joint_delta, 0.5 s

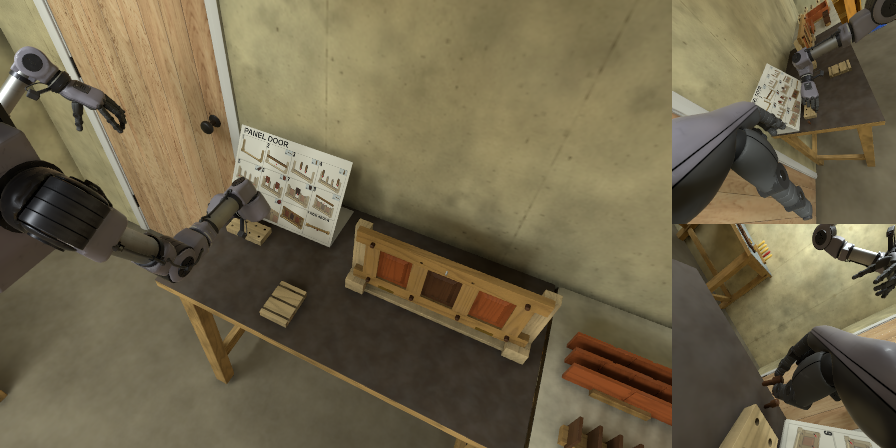R joints 21 -4 68 56 -86 -114, 506 -55 78, 27 40 -88, -30 90 32, 1, tips 15 35 124, 21 57 126, 5 45 63, -12 43 57, -28 40 51. L joints 22 41 107 -107 96 143, 440 260 374, 0 1 -100, -50 87 1, 96, tips 15 12 123, 26 -105 124, 5 -106 125, -16 -106 122, -40 -102 103. Torso joints 730. Base. Camera -194 -817 1141, 60 29 -74, 45 -89 2

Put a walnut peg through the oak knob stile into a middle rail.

R468570587496497804499t502508498i499492497m500500500r500500500l500500500 L500500501499500500500 B500500500
